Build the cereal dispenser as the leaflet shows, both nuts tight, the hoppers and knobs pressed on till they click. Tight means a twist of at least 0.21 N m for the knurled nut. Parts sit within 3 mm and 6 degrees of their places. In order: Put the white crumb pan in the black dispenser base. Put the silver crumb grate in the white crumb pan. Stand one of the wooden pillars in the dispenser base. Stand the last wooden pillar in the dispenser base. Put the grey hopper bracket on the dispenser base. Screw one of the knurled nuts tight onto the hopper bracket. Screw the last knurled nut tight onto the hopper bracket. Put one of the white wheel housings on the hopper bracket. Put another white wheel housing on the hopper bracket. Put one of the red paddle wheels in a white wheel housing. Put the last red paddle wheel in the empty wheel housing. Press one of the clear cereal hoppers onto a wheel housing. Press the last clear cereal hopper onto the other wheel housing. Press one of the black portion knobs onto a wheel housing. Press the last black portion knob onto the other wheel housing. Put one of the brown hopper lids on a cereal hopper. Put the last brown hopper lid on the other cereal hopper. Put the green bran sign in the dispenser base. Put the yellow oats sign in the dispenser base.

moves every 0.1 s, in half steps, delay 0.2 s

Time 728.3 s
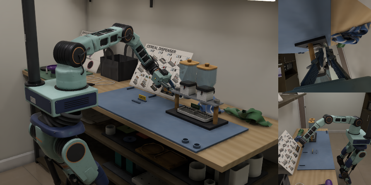C517 R555643708557544431577500564011e480559696

R426494550
R420500548
R415502546
R414502544
R416500543
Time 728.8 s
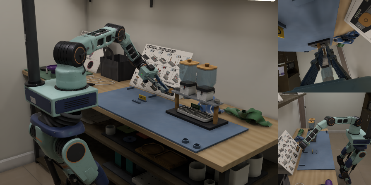C517 R536640722557544431577500564014e469561703

R419500544
R418500543
R420500542
R428502536
R442508528
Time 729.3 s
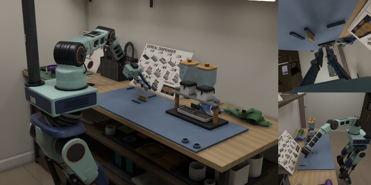C517 R513640734557544431577500564014e456565709

R468522511
R490534496500498500500
R504536488
R507532486e514514498
R510528487
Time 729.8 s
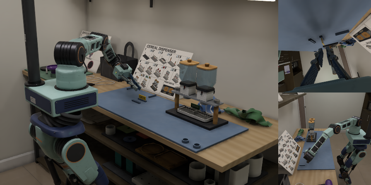C517 R500645739558544431577500564014e449573711

R511522489
R509518490
R509516490
R508510492
hold
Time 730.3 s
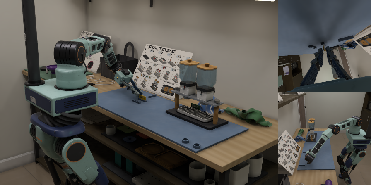C517 R502652736558544431577500564014e452575710

hold
hold
hold
R497502499500500500486
hold
hold
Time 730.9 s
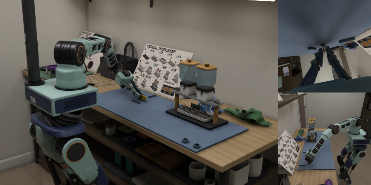C517 R503653735558544431577500564014e452575710

hold
hold
hold
R500488500
R500478500
R501474497
